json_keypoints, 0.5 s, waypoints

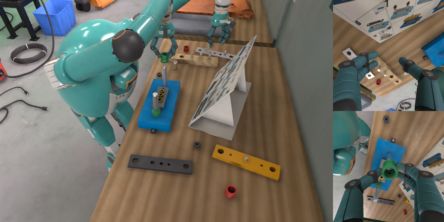R 271 137 227, -1 0 -100, 70 71 -1, 27, tips 0 -21 145, 12 23 147, -12 23 146. L 408 380 213, 0 0 -100, -36 -93 0, 45, tips 0 31 145, 12 -30 146, -12 -31 146. Base. Camera 801 -593 784, -41 57 -71, 82 57 -1
{"right": {"points": [272.2, 137.7, 346.6, 254.8, 120.7, 226.7, 287.7, 154.1, 226.4], "thumb": [0.0, -20.8, 145.3], "index": [11.5, 23.1, 146.6], "middle": [-11.5, 23.3, 146.2]}, "left": {"points": [407.5, 380.0, 333.4, 395.8, 349.8, 213.4, 419.2, 410.5, 213.4], "thumb": [0.0, 31.5, 145.2], "index": [11.5, -30.5, 146.1], "middle": [-11.5, -30.9, 146.2]}, "base": [0.0, 0.0, 0.000]}

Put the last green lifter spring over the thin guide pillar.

{"right": {"points": [269.1, 134.4, 253.1, 257.9, 125.5, 132.9, 280.7, 148.6, 133.4], "thumb": [0.0, -7.8, 140.9], "index": [11.5, 12.2, 143.7], "middle": [-11.5, 13.4, 143.4]}, "left": {"points": [407.2, 380.3, 333.3, 395.6, 350.1, 213.3, 419.0, 410.6, 213.3], "thumb": [0.0, 31.3, 145.1], "index": [11.5, -30.0, 146.0]}}
